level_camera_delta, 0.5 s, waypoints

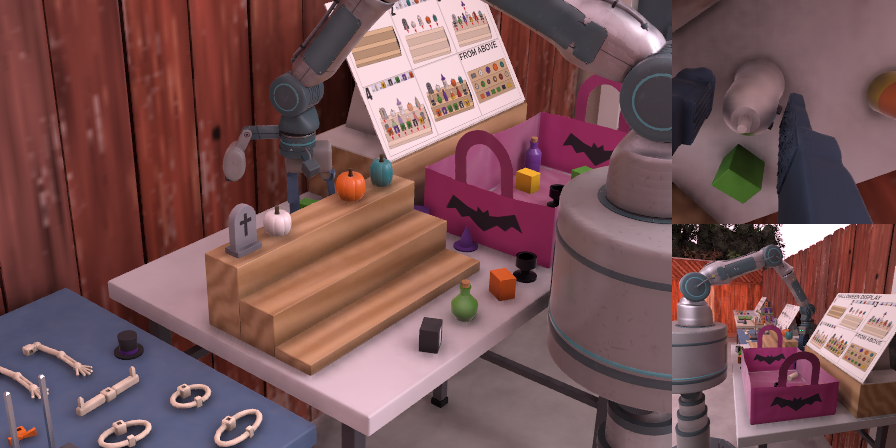R -71 812 1707, 0 100 0, -100 0 -5, 52. Base. Camera 861, 0 43 90, 100 1 0

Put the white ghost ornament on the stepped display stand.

R504510500500500500475 B500500500
